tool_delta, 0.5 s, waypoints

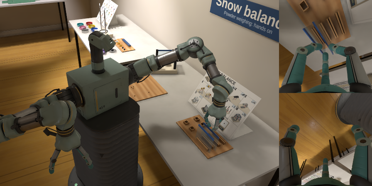R -246 756 619, 0 100 0, 77 0 64, 142, tips 0 -82 147, 71 41 147, -71 41 147. L 416 886 960, 0 100 0, 90 0 44, 22, tips 0 19 147, 16 -9 146, -16 -10 146. Base. Camera 1029, 1 58 82, 100 -2 0

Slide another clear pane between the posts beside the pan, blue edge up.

R500501500500500500500 L510501561500500500500t500500500i500500500m500500500 B500500500
